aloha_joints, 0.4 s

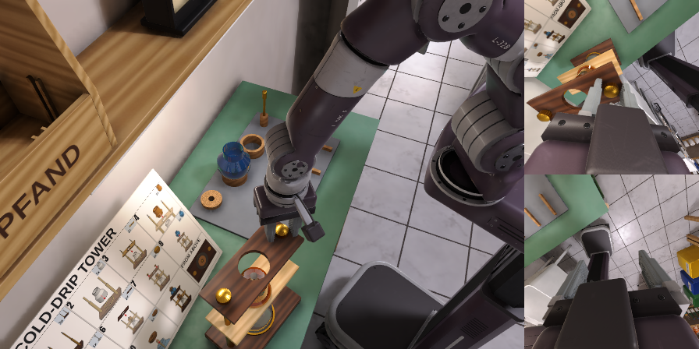R joints 11 9 22 124 0 25 -11, 336 -241 334, 0 0 -100, 0 -100 0, 94. L joints 51 12 35 108 1 25 -84, 263 438 296, 1 0 -100, -53 -85 0, 35. Torso joints 961. Base. Camera 35 754 959, 41 -46 -79, -74 -67 1
[0.893, 0.216, 0.614, 1.877, 0.015, 0.433, -1.469, 0.38, 0.189, 0.158, 0.384, 2.172, 0.001, 0.429, -0.190, 1.00, 0.961, 0.000, 0.000, 0.000]

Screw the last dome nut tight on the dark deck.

[0.895, 0.217, 0.611, 1.880, 0.009, 0.429, -0.695, 0.38, 0.189, 0.159, 0.384, 2.172, 0.001, 0.428, -0.190, 1.00, 0.961, 0.000, 0.000, 0.000]
